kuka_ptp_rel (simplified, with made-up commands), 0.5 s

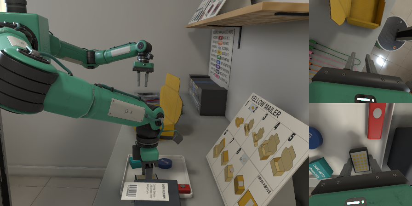R joints 68 76 -94 111 76 -68 42, 463 -442 19, 0 1 -100, -9 -100 -1, 47. L joints 64 46 -56 94 88 -99 -47, 607 256 186, -9 -26 -96, -100 1 9, 30. Torso joints 653. Base. Camera 278 -1143 457, 27 93 -25, 96 -27 3

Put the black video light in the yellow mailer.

R: PTP_REL {A1 2.34, A2 1.50, A3 2.33, A4 2.97, A5 1.51, A6 -4.35, A7 0.64}
R: GRIP(37.3)
